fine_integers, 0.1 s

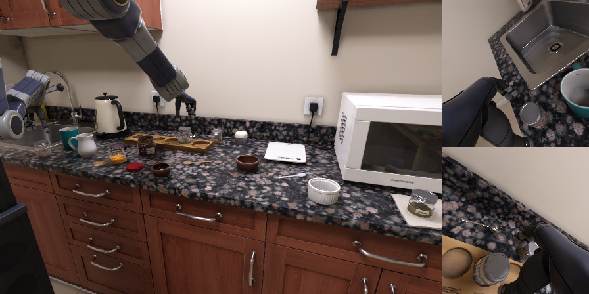R 680 -52 144, -1 -1 -100, 98 -20 -1, 79, tips 15 -1 124, 23 94 126, 6 93 125, -10 40 66, -21 39 60. L 349 490 129, 3 -1 -100, -3 -100 1, 80, tips 15 1 124, 24 -95 126, 6 -94 125, -10 -40 66, -22 -39 60. Base. Camera -317 -605 409, 88 33 -35, 35 -94 -1
67959,-5188,14425,24348,19846,-302,7947,1509,-66,12448,2331,9416,12551,593,9347,12524,-974,4002,6570,-2100,3877,5965,34879,49017,12893,31338,-443,507,7998,1508,58,12419,2383,-9471,12557,642,-9409,12492,-975,-4026,6636,-2161,-3890,6009,0,0,0

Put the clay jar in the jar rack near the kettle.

67933,-5195,14432,24350,19847,-296,7976,1464,-144,12454,2336,9407,12554,588,9368,12525,-979,3991,6567,-2068,3882,5969,34545,49944,11794,31410,104,11,8001,1508,77,12488,2380,-9510,12543,643,-9412,12487,-975,-4027,6644,-2146,-3891,6017,4,-13,-2
